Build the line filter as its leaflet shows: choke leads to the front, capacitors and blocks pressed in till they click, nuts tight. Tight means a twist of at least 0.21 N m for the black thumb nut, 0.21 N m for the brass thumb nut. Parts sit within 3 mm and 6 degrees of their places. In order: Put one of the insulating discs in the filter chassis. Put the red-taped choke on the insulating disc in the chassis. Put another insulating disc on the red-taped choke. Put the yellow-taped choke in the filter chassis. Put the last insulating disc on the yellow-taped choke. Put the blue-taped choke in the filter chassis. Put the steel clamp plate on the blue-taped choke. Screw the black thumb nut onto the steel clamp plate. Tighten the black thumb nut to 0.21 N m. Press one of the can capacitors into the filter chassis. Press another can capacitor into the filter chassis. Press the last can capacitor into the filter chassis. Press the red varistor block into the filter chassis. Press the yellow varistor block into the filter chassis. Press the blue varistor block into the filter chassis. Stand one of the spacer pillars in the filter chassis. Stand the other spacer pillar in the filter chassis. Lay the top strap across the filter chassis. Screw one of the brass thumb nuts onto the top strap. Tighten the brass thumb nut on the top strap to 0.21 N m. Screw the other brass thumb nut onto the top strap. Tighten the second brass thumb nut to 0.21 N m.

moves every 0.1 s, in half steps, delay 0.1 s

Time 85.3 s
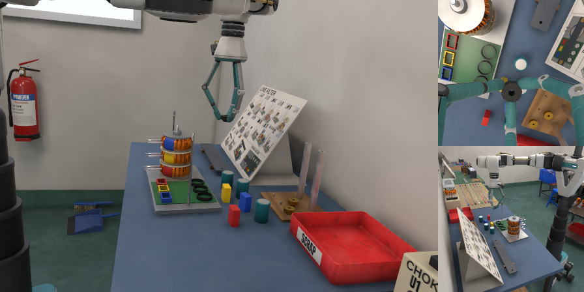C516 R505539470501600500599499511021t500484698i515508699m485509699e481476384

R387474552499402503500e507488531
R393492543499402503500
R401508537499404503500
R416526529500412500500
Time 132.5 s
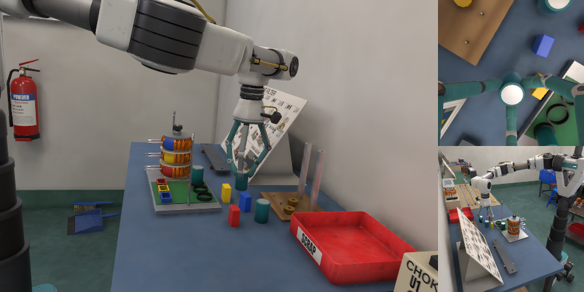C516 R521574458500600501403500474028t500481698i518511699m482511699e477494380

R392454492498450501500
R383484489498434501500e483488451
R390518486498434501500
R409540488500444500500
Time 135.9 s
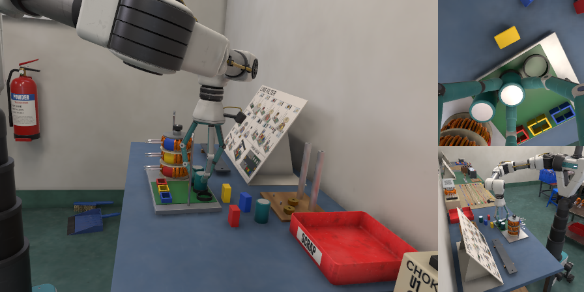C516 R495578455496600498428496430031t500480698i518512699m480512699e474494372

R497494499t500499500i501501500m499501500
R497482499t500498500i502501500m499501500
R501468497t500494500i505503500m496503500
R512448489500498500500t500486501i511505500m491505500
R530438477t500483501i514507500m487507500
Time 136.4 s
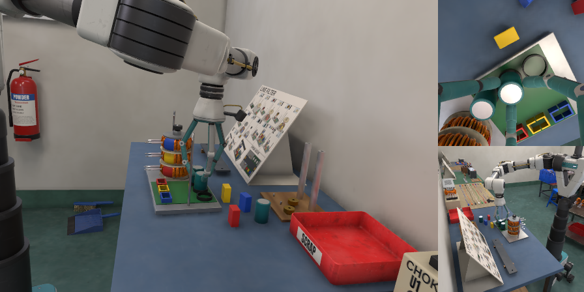C516 R495576455496600498428496431037t500476698i521513699m477514699e474494371

R556444458502496499500t500484501i515508500m486507500
R581460441501494497500
R596482431t500495500
R604496425501496497500t500498500
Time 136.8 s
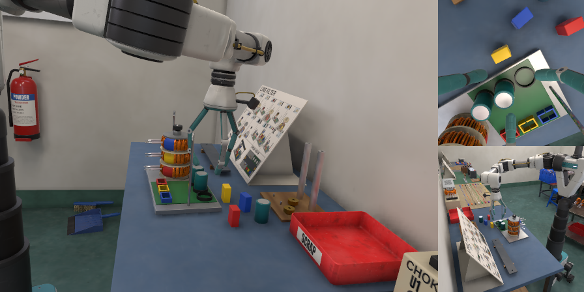C516 R503568449497600499430497429075t500456699i538522699m462522699e473490368

R606502424502496496500
R602504422502494496500
R591510427502486496500
R576520438502478496500
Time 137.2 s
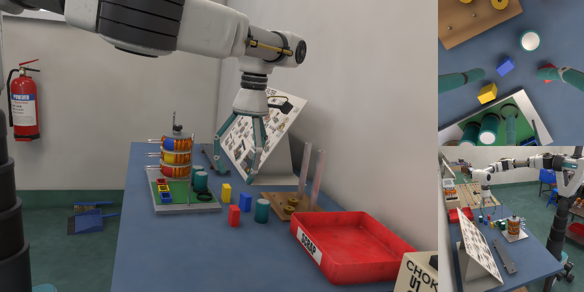C516 R521568437498600500432498427078t500454699i539523699m461522699e471488364

R551534457501478497500
R528540473501484497500
R509532489
hold
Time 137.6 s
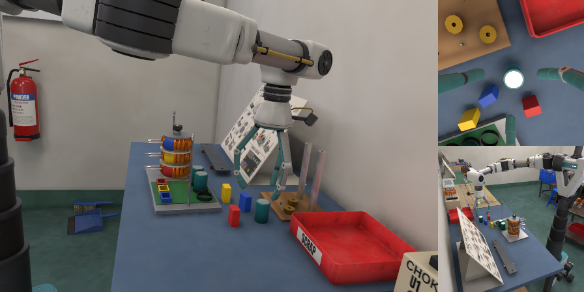C516 R532573428498600501440500420078t500454699i539523699m461522699e471490364

hold
hold
hold
R497512499t500505500i495497500m505498500
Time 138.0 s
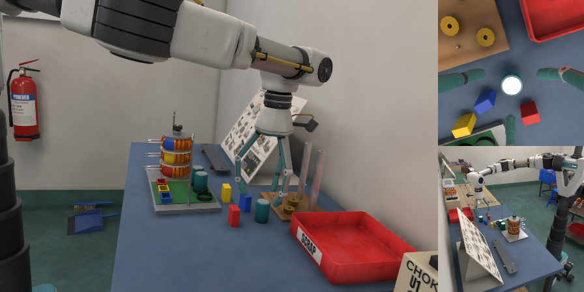C516 R532575427499600501441500419078t500454699i539523699m461522699e471490364

R496526498t500511500i491494500m510495500
R496534498t500512500i490494500m510494500
R497532499t500512500i490494500m510494500
R497520499t500512500i490494500m510494500
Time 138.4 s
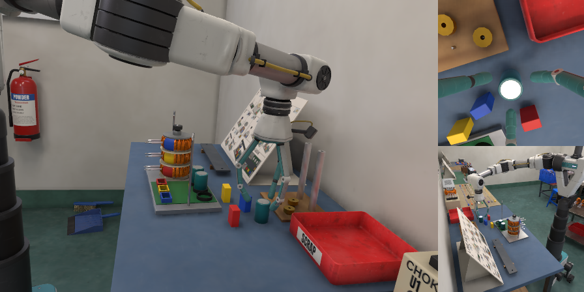C516 R532580427499600501441500419056t500466699i530517699m470517699e471492364

R497510499t500512500i490494500m510494500
Rt500512500i490494500m510494500
Rt500501500i499500500m501500500
Rt500508497i489494496m512493496
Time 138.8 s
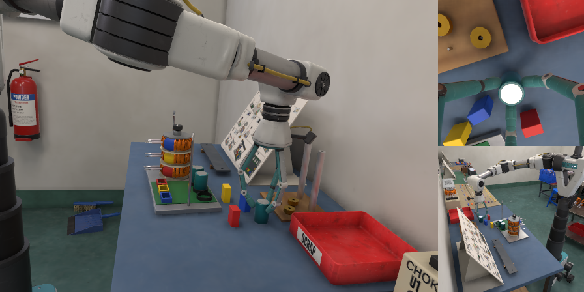C516 R532582427499600501441500419032t500479700i520511700m480512700e471493364

R497496499t500518493i477487490m524486490
R497482499t500526490i468482486m532481485
R496464501
R486442505t500520493i473483488m527483488
R472426509t500518494i475483489m526484489
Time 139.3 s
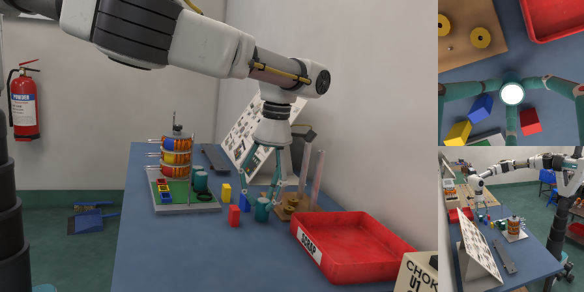C516 R532580427499600501441500419028t500481698i518512698m482511699e470492364

R447418525500504500500e492470479
R421420538500506500500t500520493i473482488m528483488e492472479
R397442547498510501500t500523492i469481486m531481486e491480480
R386466550498512501500e491492484
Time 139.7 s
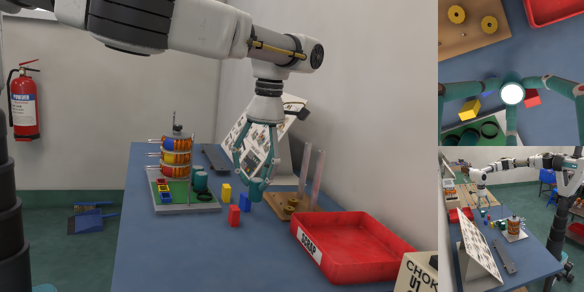C516 R525568430500600501440501420029t500481698i518511698m482511699e469487360

R382492551498514501500e494498487
R386510553500516500500e497506495
R402528548501516502500
R424540541501516502500
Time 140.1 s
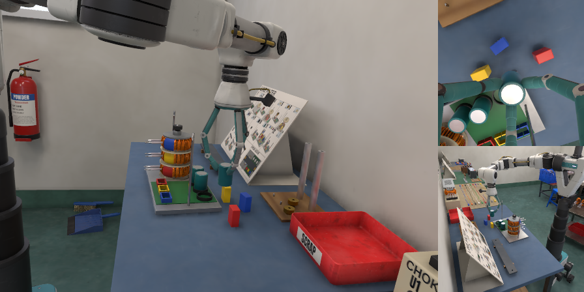C516 R507565438500600500434500425028t500481698i518511698m482511699e468486358

R454546525499512503500t500519493i474482488m527484488
R476542512t500514495i480486491m521487491
R492526503
Ri479487492
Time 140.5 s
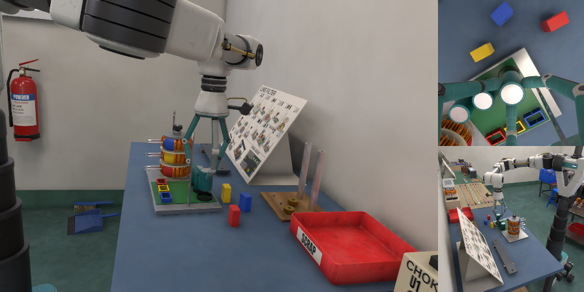C516 R498572443500600500428500430029t500480698i519511698m482511698e469490360

Rt500516495m521488492
hold
hold
R498500504
R499502506501500502500
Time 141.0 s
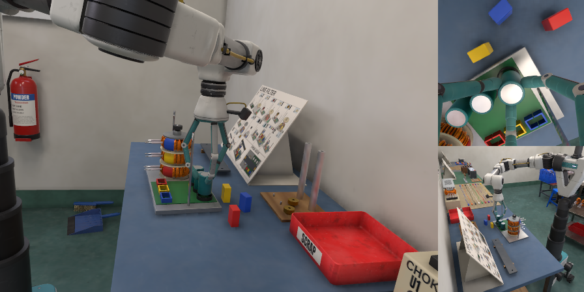C516 R497574443499600500428500430029t500480698i519510698m482510698e469490360

R500506507499500503500
R499508506
R498510504
R497510502
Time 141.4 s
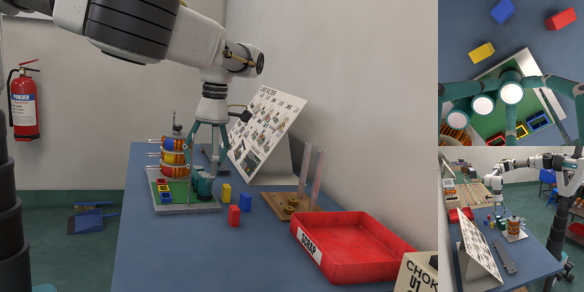C516 R498576444498600500428499430029t500480698i519510698m482510698e469491361

R498508501
R498510501
R498510501
R496512501
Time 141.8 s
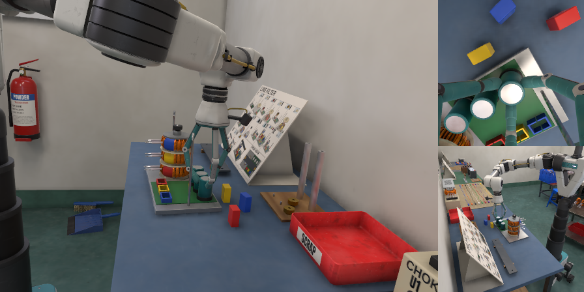C516 R498578444498600500428498430029t500480698i519510698m482510698e469492362

R497510499
Rt500518494i476485490m524485490
Rt500521493i473483488m527483488
Rt500523492i470481486m530481486
hold
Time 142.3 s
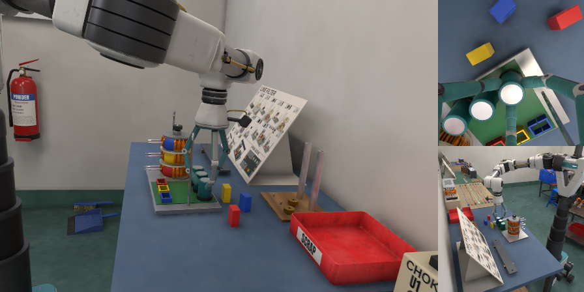C516 R498579444498600500428499430028t500480698i518510698m482510698e469492362

hold
R498506501t500512497i484490495m516490495
Rt500500501i500500501m500500501
Rt500499500i501500500m499500500
R498502501t500498500i501500500m499500500
R500486500t500498499i501500499m499501499
R502464499t500498500i502501500m498501500
